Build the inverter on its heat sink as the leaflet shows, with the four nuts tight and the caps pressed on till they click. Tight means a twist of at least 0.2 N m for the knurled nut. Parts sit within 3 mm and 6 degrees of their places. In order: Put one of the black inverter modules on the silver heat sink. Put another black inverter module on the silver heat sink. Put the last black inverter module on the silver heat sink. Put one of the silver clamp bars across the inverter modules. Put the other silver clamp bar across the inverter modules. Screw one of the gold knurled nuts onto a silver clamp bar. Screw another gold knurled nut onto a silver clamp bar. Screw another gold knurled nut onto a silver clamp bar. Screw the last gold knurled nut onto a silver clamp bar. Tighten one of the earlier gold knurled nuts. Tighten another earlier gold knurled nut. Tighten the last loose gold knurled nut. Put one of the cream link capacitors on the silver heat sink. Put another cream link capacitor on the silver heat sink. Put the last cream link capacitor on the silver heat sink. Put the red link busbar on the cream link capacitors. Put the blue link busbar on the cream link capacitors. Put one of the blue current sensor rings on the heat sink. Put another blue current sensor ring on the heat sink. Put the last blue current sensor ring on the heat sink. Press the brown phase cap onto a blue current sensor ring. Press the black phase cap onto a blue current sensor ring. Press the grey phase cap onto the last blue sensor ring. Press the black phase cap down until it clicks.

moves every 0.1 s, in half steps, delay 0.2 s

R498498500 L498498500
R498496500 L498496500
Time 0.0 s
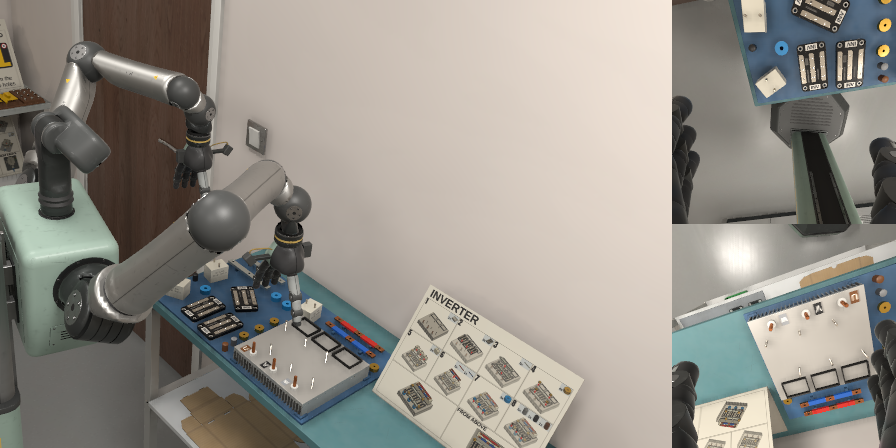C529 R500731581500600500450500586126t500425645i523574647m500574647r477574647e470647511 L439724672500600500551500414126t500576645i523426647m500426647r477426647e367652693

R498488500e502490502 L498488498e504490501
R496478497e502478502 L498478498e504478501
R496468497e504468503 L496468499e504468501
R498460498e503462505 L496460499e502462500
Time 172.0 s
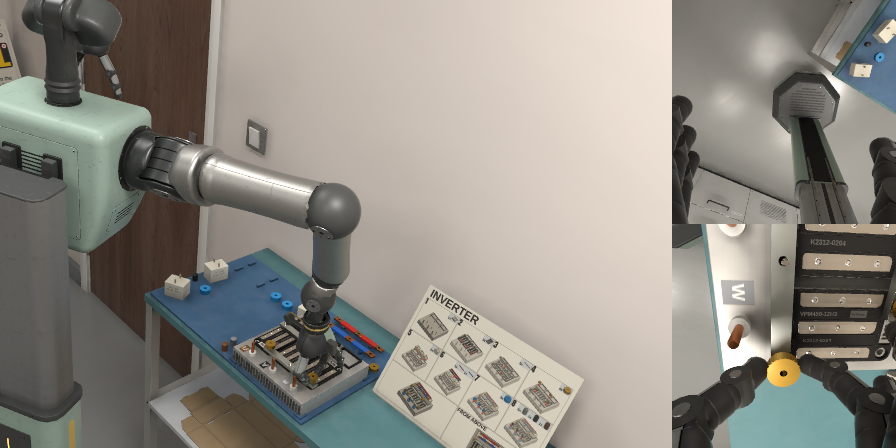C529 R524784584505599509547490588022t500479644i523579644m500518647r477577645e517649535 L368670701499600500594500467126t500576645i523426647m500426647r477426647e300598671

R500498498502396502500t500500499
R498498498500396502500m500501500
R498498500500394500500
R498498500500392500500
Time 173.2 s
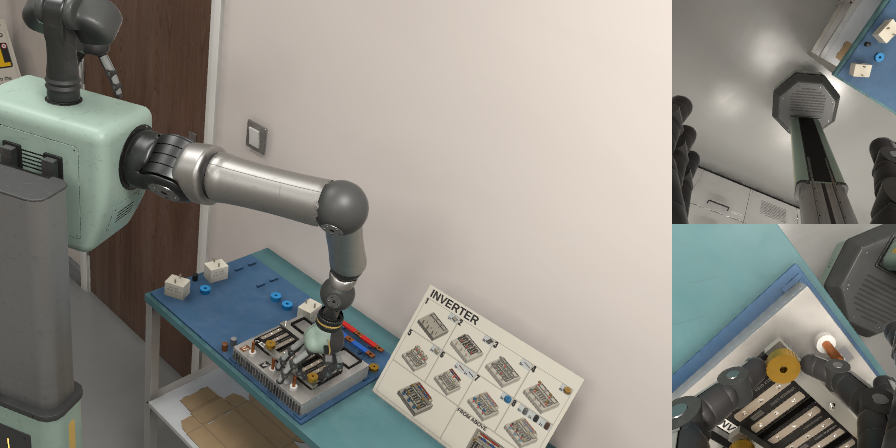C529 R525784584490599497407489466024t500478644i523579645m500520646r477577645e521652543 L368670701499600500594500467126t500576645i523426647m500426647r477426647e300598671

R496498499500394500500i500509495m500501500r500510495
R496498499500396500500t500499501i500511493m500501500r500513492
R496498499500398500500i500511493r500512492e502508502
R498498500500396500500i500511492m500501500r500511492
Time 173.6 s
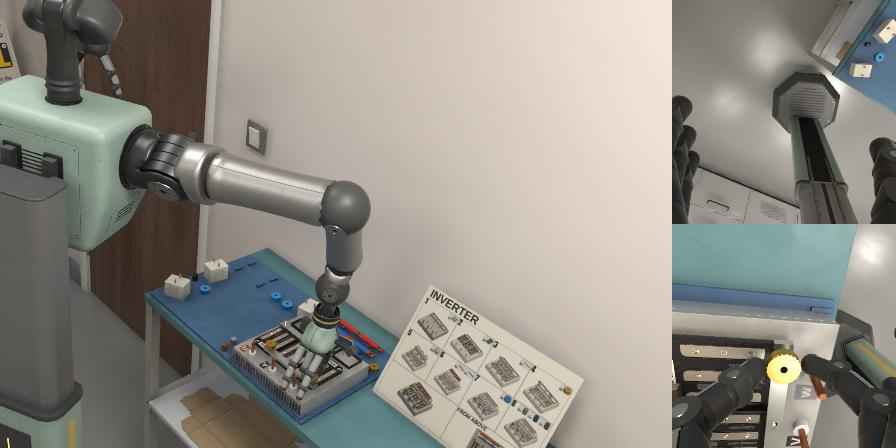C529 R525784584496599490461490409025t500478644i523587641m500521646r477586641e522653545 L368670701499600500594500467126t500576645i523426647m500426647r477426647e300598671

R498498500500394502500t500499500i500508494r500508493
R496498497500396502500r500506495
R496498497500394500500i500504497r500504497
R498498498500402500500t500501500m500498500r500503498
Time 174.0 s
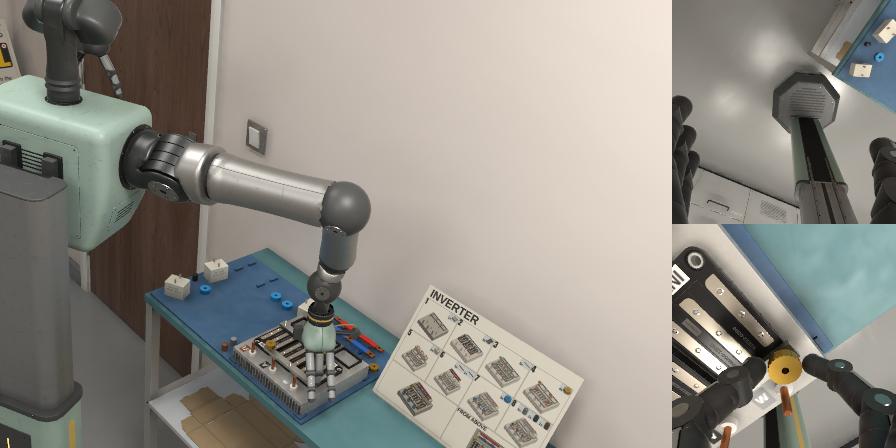C529 R525784584503599490538489408027t500477645i523599632m500522647r477599632e522653545 L368670701499600500594500467126t500576645i523426647m500426647r477426647e300598671

R496498499500440500500t500505500m500495500
R496498499502480500500
Rt500503500m500496499
R498498498500500500500t500510496i500499500m500482493r500497502
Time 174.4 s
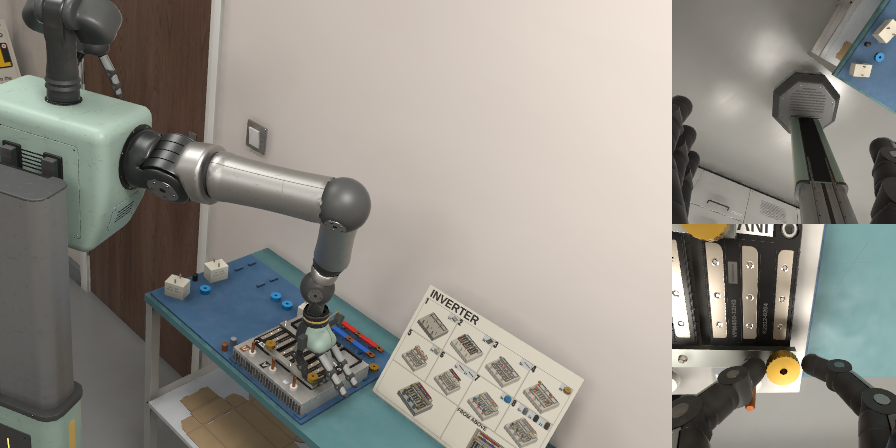C529 R524784584509599494582489443023t500479645i523601631m500520647r477603629e522651544 L368670701499600500594500467126t500576645i523426647m500426647r477426647e300598671

Rt500518492i500496503m500471486r500494505
R498498500500508500500t500518492i500494505r500494505
R498498500500544500500t500518493i500495504m500474488r500494505
R496498497500584498500t500516494i500496503m500475489r500494505e500516498
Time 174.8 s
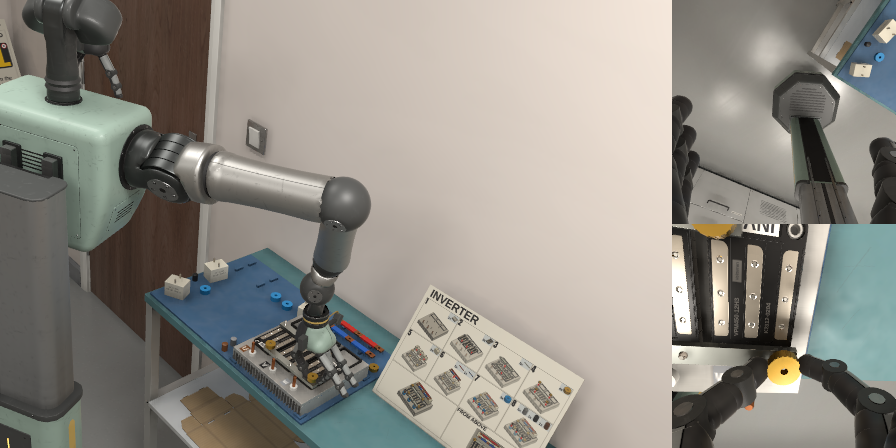C529 R525784584508599494581490443018t500481644i523595635m500517646r477599632e522651545 L368670701499600500594500467126t500576645i523426647m500426647r477426647e300598671

R496498499500602498500t500514495i500496502m500479491r500493505
R498496500500604500500t500515494i500497502m500477490r500493505
R498498500500606500500i500498501
R498498500498606498500t500514495i500495503m500478491r500496502
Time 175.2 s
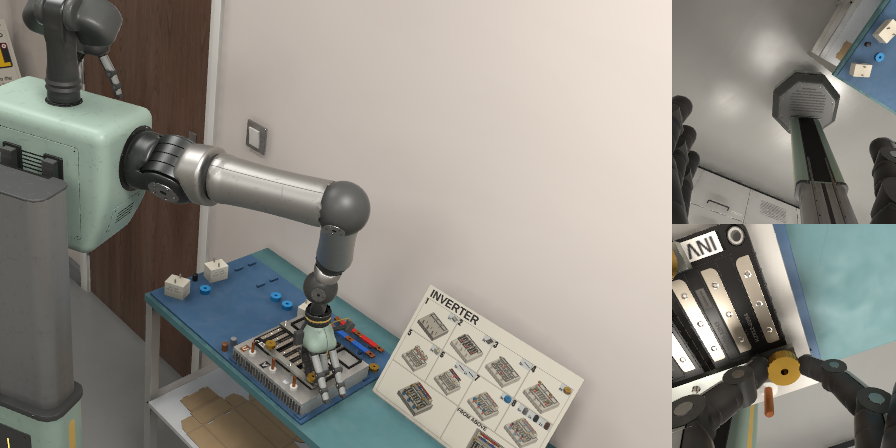C529 R525784584503599490532490406018t500481644i523589640m500517646r477591638e522653545 L368670701499600500594500467126t500576645i523426647m500426647r477426647e300598671

R498498500498606498500i500496502m500479491r500498501
R496498499500606498500i500496502r500498501
R496498497500606498500t500513495i500497502r500496502
R496498497500604500500i500496502m500480491
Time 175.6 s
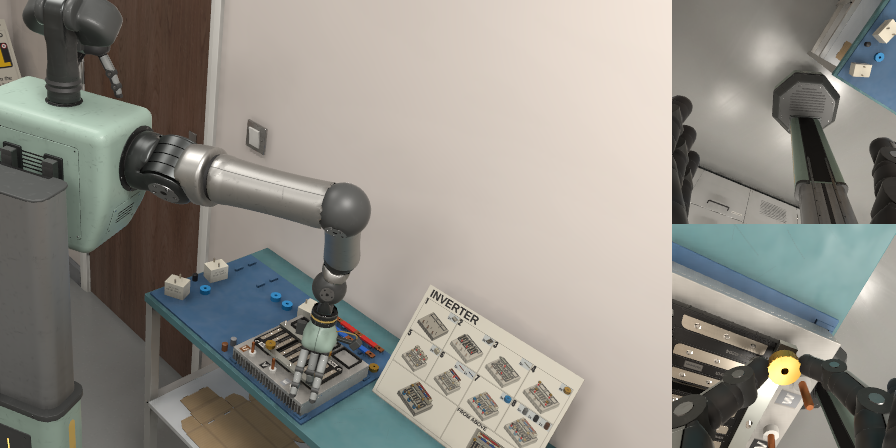C529 R525784584495599491454489412018t500481644i523585642m500517646r477586641e522653544 L368670701499600500594500467126t500576645i523426647m500426647r477426647e300598671

R496498499500604500500m500480492
R496498499500606498500t500512495i500499500m500481492r500497501e493496484
R496498499500606498500i500498500r500497501
R496498499500606500500
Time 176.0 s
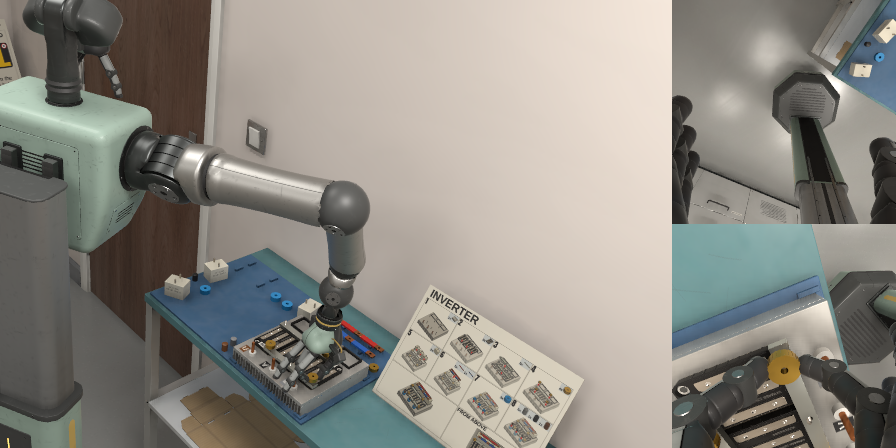C529 R525784584490599497405489471018t500481644i523581644m500517646r477583643e521652542 L368670701499600500594500467126t500576645i523426647m500426647r477426647e300598671

R496498499500604500500t500513495i500497501m500480492r500497501
R496498499500606498500t500515495m500480492
R496498499500604498500t500515494m500479491
R496498499500604498500e493498486
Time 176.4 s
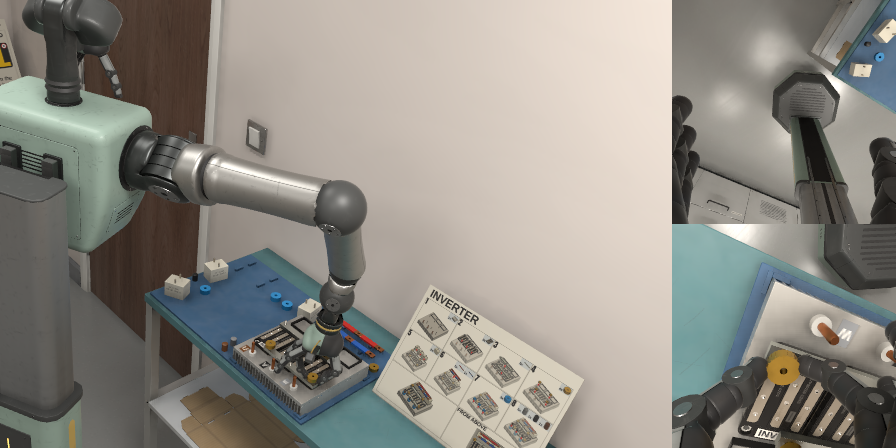C529 R525784584491599505414490549018t500480644i523579644m500516646r477579644e519649539 L368670701499600500594500467126t500576645i523426647m500426647r477426647e300598671

R496498499500606498500
R496498499502606498500t500514495m500481492
R498498500502606500500
R498498500500604500500e496508491
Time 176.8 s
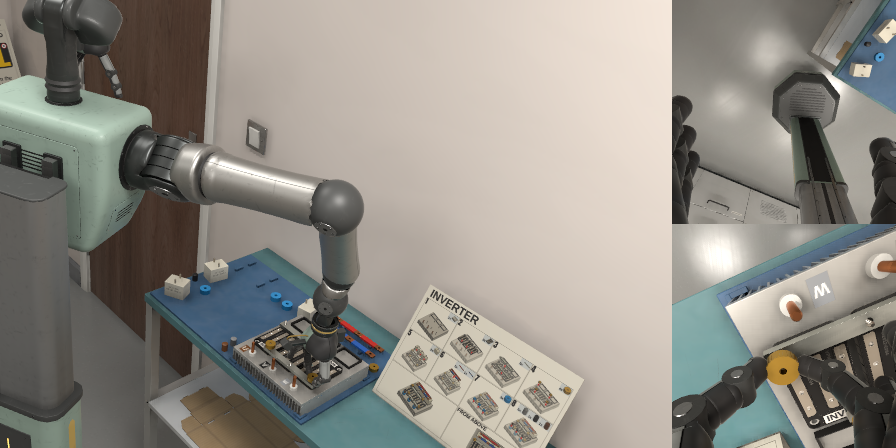C529 R525784584498599510476490597018t500480644i523578645m500516646r477578645e517648536 L368670701499600500594500467126t500576645i523426647m500426647r477426647e300598671

R498498500500606498500
R496498501500606498500
R496498499500606500500
R498498500500598500500
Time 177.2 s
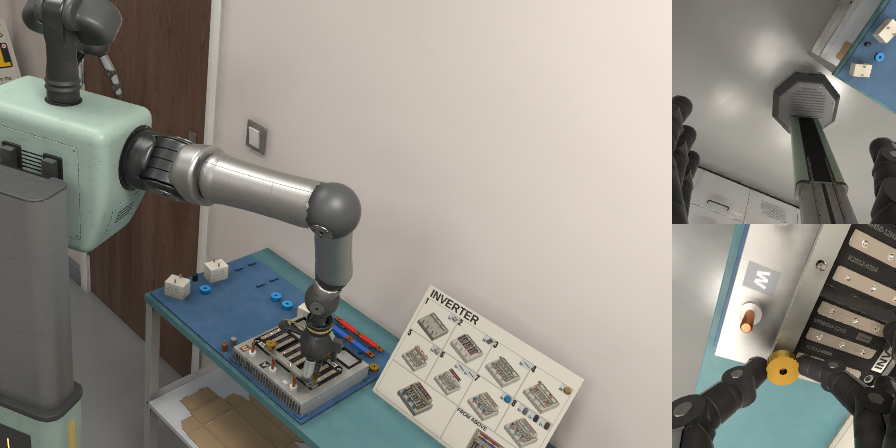C529 R525784584506599509552489584018t500480644i523578645m500516646r477578645e517650535 L368670701499600500594500467126t500576645i523426647m500426647r477426647e300598671

R498498502500560498500
R498498500500522498500
hold
Rt500513495m500482493
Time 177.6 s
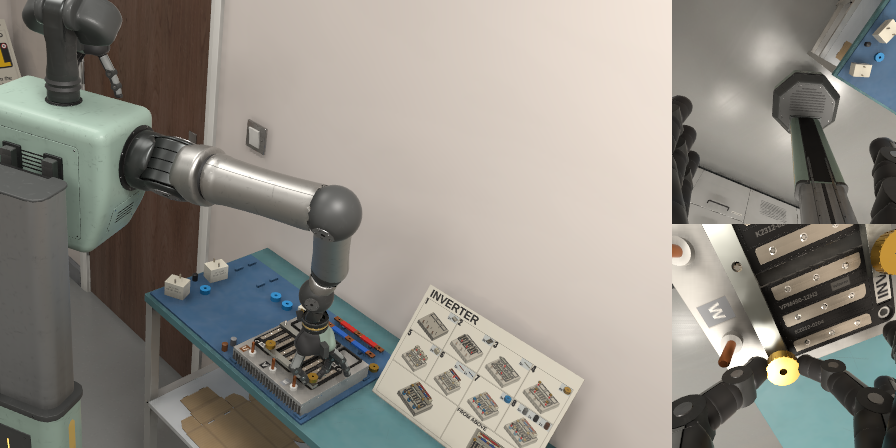C529 R525784584510599504590489542018t500480644i523578645m500516646r477578645e517651536 L368670701499600500594500467126t500576645i523426647m500426647r477426647e300598671

Rt500510497m500486495
Rt500503499m500495499
R498498500500490500500t500499500m500500499
R498498500500454500500m500501500
R498498498500416500500e495494493
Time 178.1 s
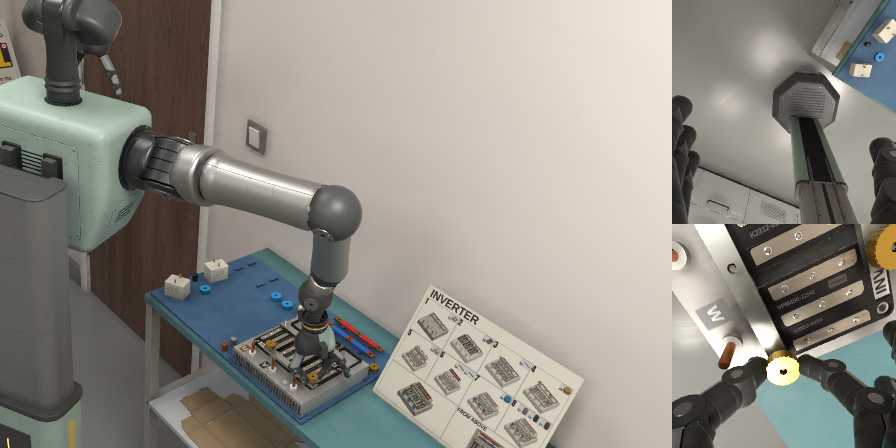C529 R525784584509599505590490543020t500479645i523578645m500517646r477578645e517651536 L368670701499600500594500467126t500576645i523426647m500426647r477426647e300598671

R498498498500398500500t500499500m500501500
R498498498500396502500t500499500
R498498498500396502500t500498500m500501500
R498498498500396500500
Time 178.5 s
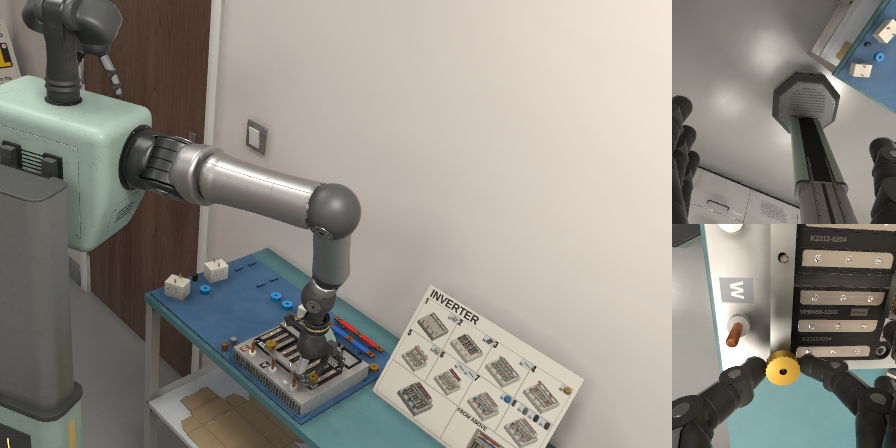C529 R524784584505599509547490588023t500478645i523578645m500519646r477578645e517649535 L368670701499600500594500467126t500576645i523426647m500426647r477426647e300598671

R498498500500394500500t500499500i500508496m500502500r500508496e503502505
R498498500500396500500i500513493r500513493
R498498500500396502500i500514492m500502500r500514492
R498498498500396502500i500512492r500512492
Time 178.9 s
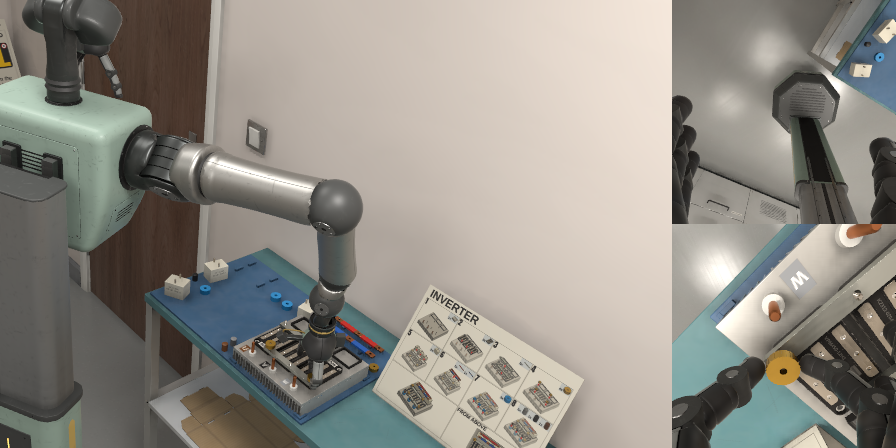C529 R525784584497599510469490594026t500476645i523582643m500520646r477582643e518649536 L368670701499600500594500467126t500576645i523426647m500426647r477426647e300598671

R498498500500396500500i500510493m500501500r500510493
R498498500500394500500i500508494r500508494
R498498500500396502500i500506495r500506496
R498498500500396502500i500504497r500504496
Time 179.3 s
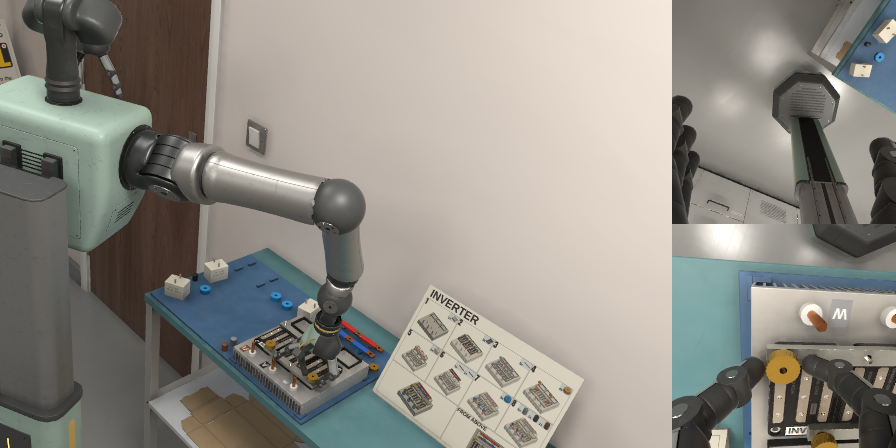C529 R525784584491599505410490543027t500476645i523597634m500521646r477597634e520650540 L368670701499600500594500467126t500576645i523426647m500426647r477426647e300598671

R498498500500394500500i500503498e506516509
R496498499500394500500
R496498501500394500500r500504496
R496498499500394500500r500504496
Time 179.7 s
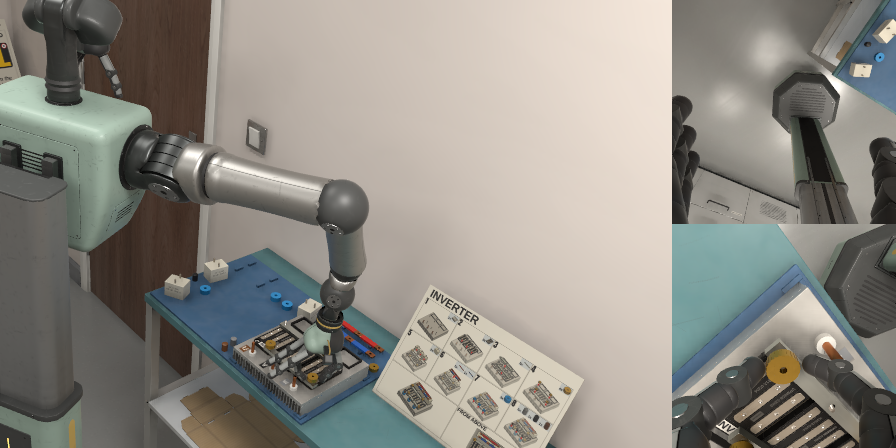C529 R525784584490599497407489466028t500476645i523603629m500522646r477599632e521652543 L368670701499600500594500467126t500576645i523426647m500426647r477426647e300598671

R498498502500396502500
R496498499500394502500
R496498497500396500500
R496498497500394500500
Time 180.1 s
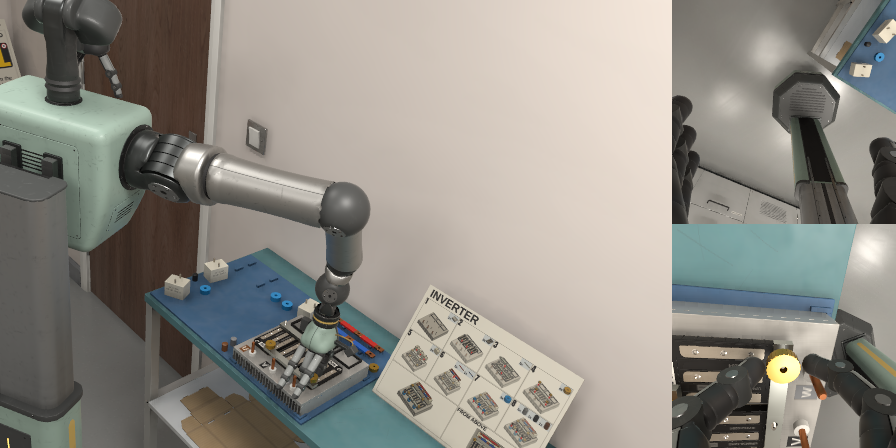C529 R525784584495599490460489409028t500476645i523603629m500522646r477599633e522654545 L368670701499600500594500467126t500576645i523426647m500426647r477426647e300598671

R496498499500394500500r500504496
R498498500502394500500
R496498497500394502500e496494491
R498498498500402500500t500501500m500499500
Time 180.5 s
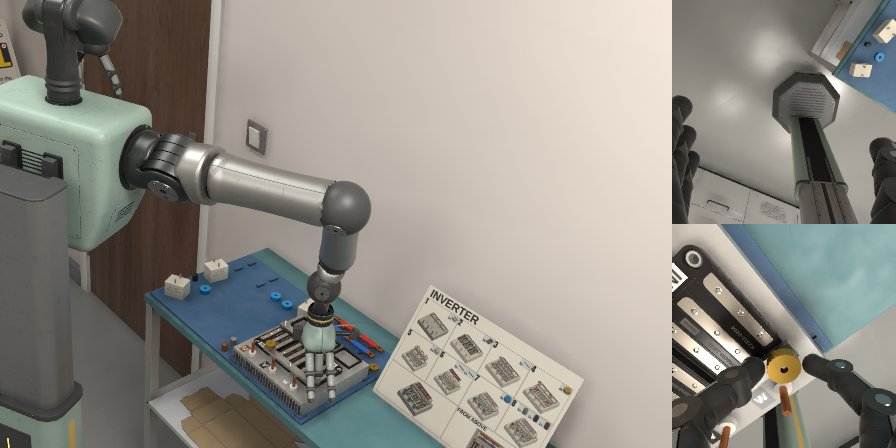C529 R525784584504599490538489408028t500476645i523603629m500522646r477598633e522652545 L368670701499600500594500467126t500576645i523426647m500426647r477426647e300598671

R496498499500438500500t500505500m500495500
R496498497500480500500
Rt500501500m500499500
Rt500506498i500499501m500490496r500503497
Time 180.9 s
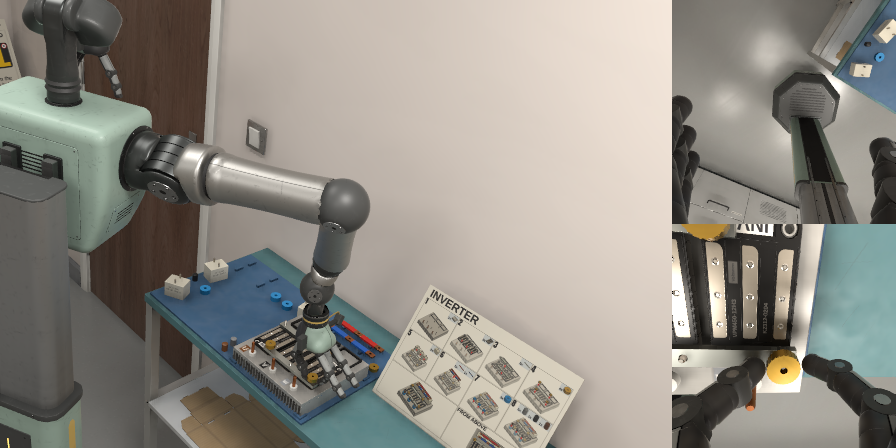C529 R524784584509599493582489443023t500478645i523603629m500519646r477598633e521651544 L368670701499600500594500467126t500576645i523426647m500426647r477426647e300598671

Rt500514495i500496504m500478491r500501500
R498498500500508500500t500519492i500492506m500472487r500497502
R498498500500544500500i500493506m500474488r500495504
R498498500500584498500t500517493i500494505r500494505
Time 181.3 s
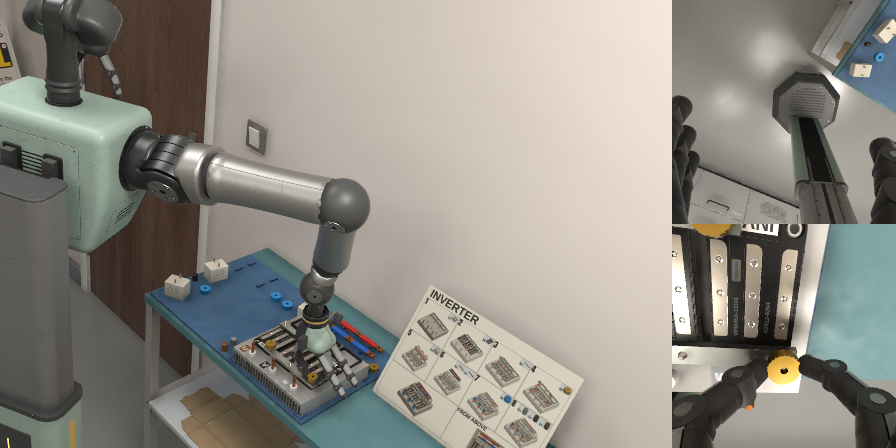C529 R525784584508599493580490441018t500481644i523598633m500517646r477597634e521651544 L368670701499600500594500467126t500576645i523426647m500426647r477426647e300598671

R498498500500602498500t500516494i500493505m500476490r500493505
R498498500500604500500i500494504m500477490r500495503
R498498500500604500500t500515494r500497502
R498498498500606498500t500514495i500495503m500478491r500496502
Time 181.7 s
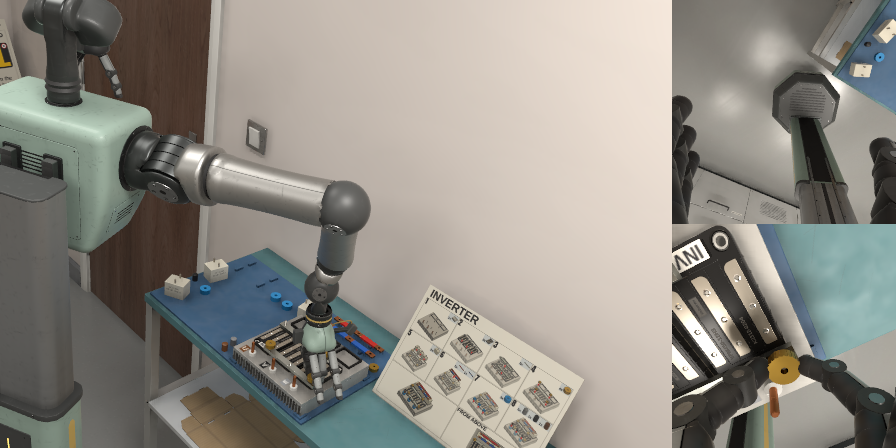C529 R525784584502599490523490403018t500481644i523590639m500517646r477589640e522653545 L368670701499600500594500467126t500576645i523426647m500426647r477426647e300598671

R498498498498604498500t500513495i500495503m500479491r500495503
R498498498498604500500i500495503r500496502
R498498498500606498500t500513495i500496502r500496502
R496498497500606498500m500480492e495498487
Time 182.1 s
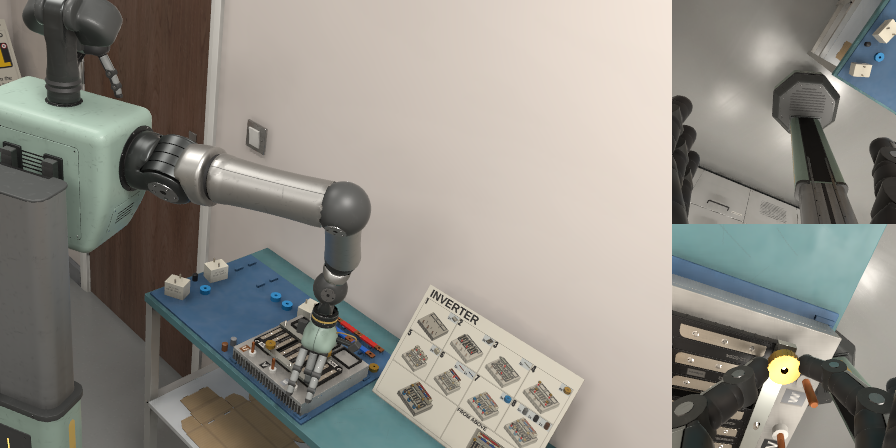C529 R525784584494599491446489416018t500481644i523585642m500517646r477585642e522653545 L368670701499600500594500467126t500576645i523426647m500426647r477426647e300598671

R496498497500606500500i500498501r500497501
R496498499500606500500t500512495i500498501m500481492r500497501
R496498497500606498500i500498501r500497501
R496498499500604498500i500498501r500497501
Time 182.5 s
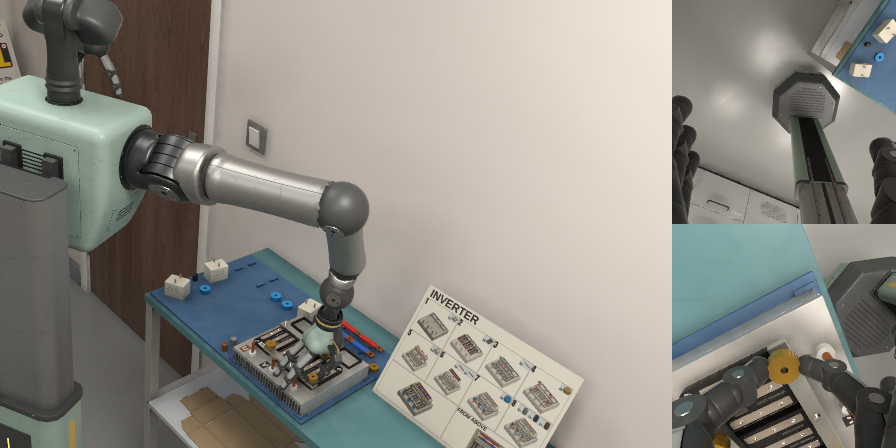C529 R525784584489599498402489482018t500481644i523582644m500517646r477581644e521652542 L368670701499600500594500467126t500576645i523426647m500426647r477426647e300598671

R496498499500606500500
R496498499500606500500t500514495i500498500m500480492
R496498499500604498500m500479491e491498484
R496498499500606498500t500515494i500498501
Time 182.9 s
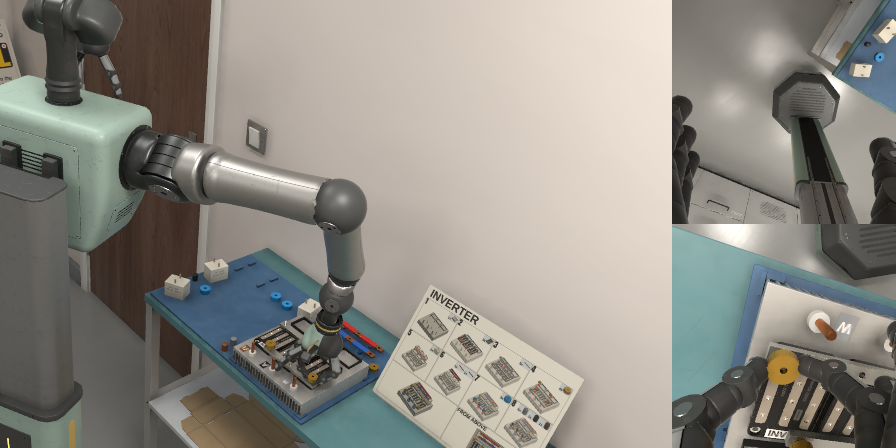C529 R525784584491599506419489557018t500481644i523580644m500516646r477578645e519649539 L368670701499600500594500467126t500576645i523426647m500426647r477426647e300598671

R496498499500606498500
R496498499500606500500
R496498499500604500500
R496498499500604498500e496506491
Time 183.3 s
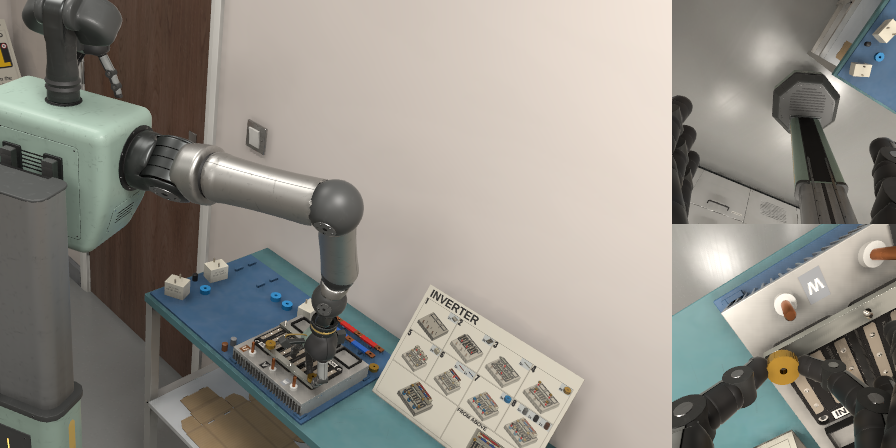C529 R525784584499599510486490598018t500481644i523578645m500516646r477578645e518649536 L368670701499600500594500467126t500576645i523426647m500426647r477426647e300598671

R498498500500606498500
R496498499500606498500t500514495m500480492
R496498499500604498500
R498498500500598498500
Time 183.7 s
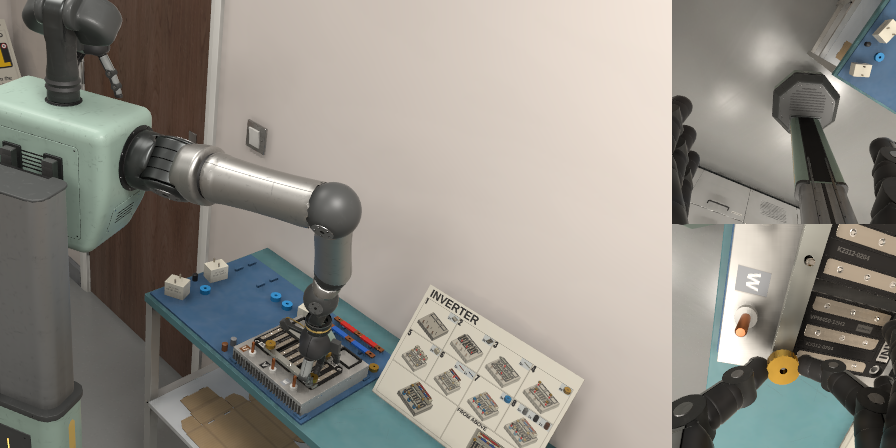C529 R525784584507599508561490579018t500481644i523578645m500516646r477578645e517650535 L368670701499600500594500467126t500576645i523426647m500426647r477426647e300598671

R498498500500560500500
hold
R498498500t500513495m500481492
hold
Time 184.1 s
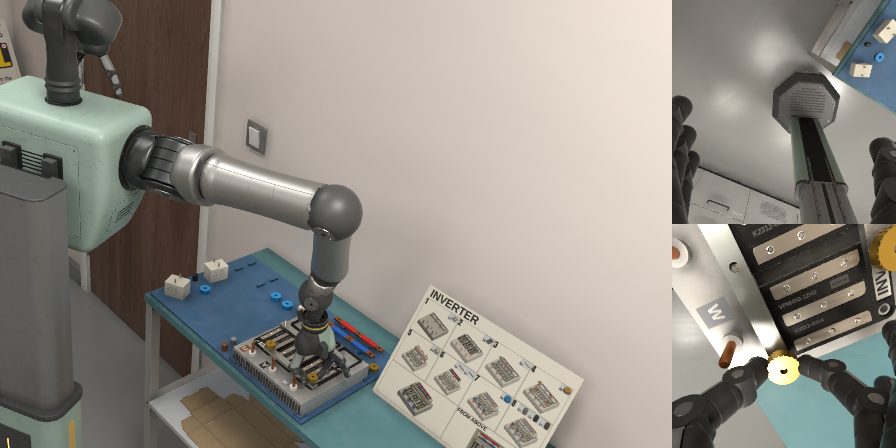C529 R525784584509600504590490542018t500481644i523578645m500517646r477578645e518651536 L368670701499600500594500467126t500576645i523426647m500426647r477426647e300598671

Rt500510497m500486495
Rt500503499m500495499
R498498500500492500500t500499500m500501500
R498498500500456500500e497500495
R498498500502416500500t500499500
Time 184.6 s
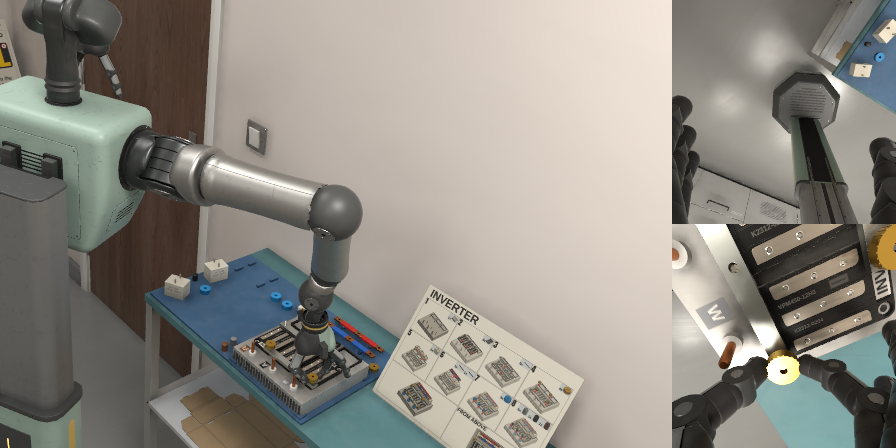C529 R525784584509600504589490545020t500479645i523578645m500518646r477578645e518651536 L368670701499600500594500467126t500576645i523426647m500426647r477426647e300598671

R498498498502398500500m500501500
R499498496500394500500t500499500m500502500
R498498498500396500500e500498500
R500498498500396500500
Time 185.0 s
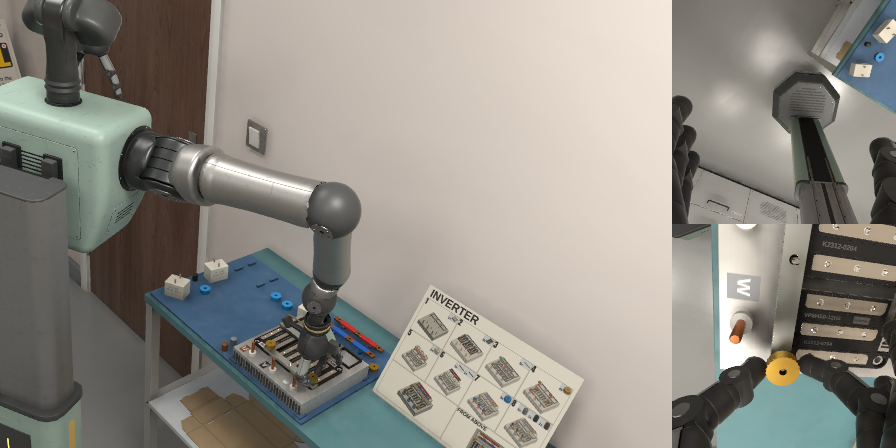C529 R524784584504599510538490592023t500478645i523578645m500519646r477578645e517649535 L368670701499600500594500467126t500576645i523426647m500426647r477426647e300598671

R500498500500396502500
R498498500500394502500
R496498499500394500500
R498498500500394500500
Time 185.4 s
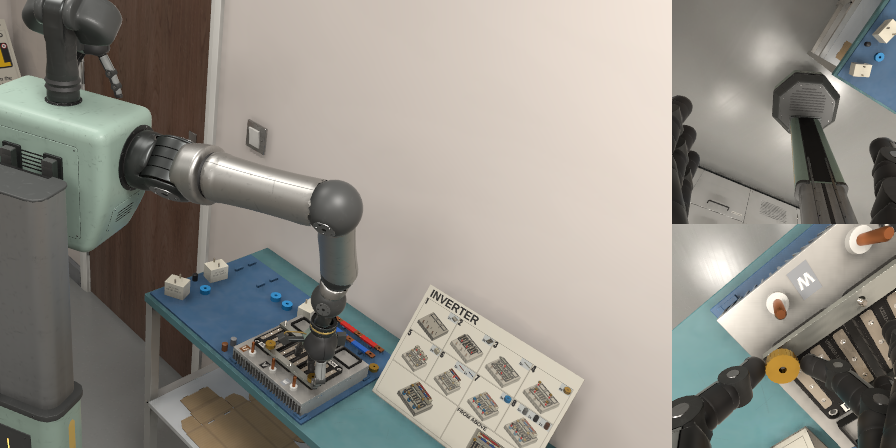C529 R525784584496599509460490591025t500477645i523578645m500520646r477578645e518649537 L368670701499600500594500467126t500576645i523426647m500426647r477426647e300598671

R498498500500394502500
R498498500500396500500e508512512
R498500500500394500500
R498498500500396500500
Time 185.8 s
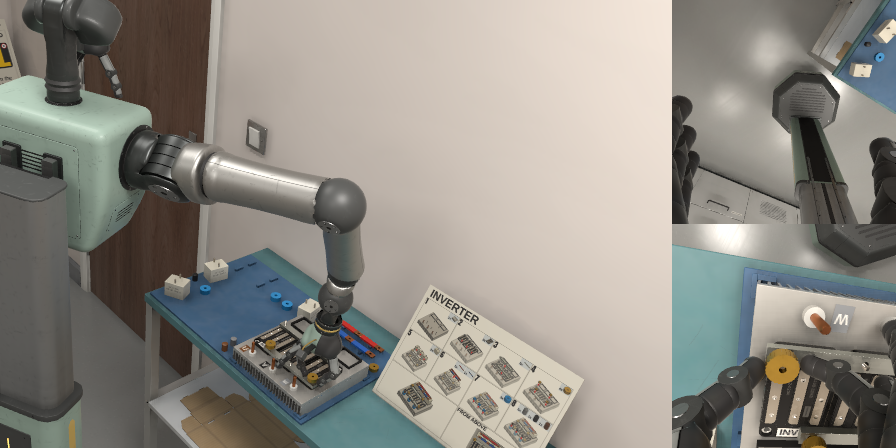C529 R525784584490599504406490534025t500477645i523578645m500520646r477578645e520650540 L368670701499600500594500467126t500576645i523426647m500426647r477426647e300598671

R496498499500396502500i500508496m500501500r500508496
R496498499500394502500i500514492r500514493
R498498500500396500500i500514492m500501500r500514492
R498498500500396500500t500499500i500513491m500501500r500513491
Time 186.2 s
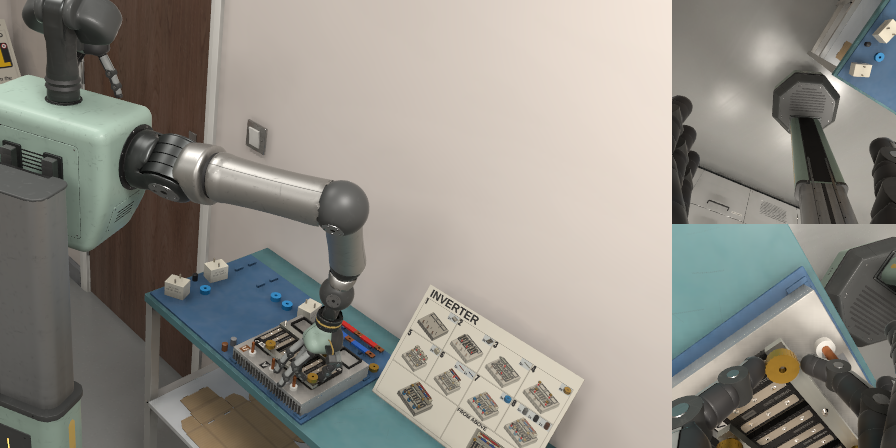C529 R524784584490599495411489456026t500477645i523585642m500521646r477585642e521652543 L368670701499600500594500467126t500576645i523426647m500426647r477426647e300598671

R496498499500394500500i500511491r500511492
R496498499500394500500i500509493r500509494
R496498499500394500500i500506495r500506496e502508502
R498498500500394500500
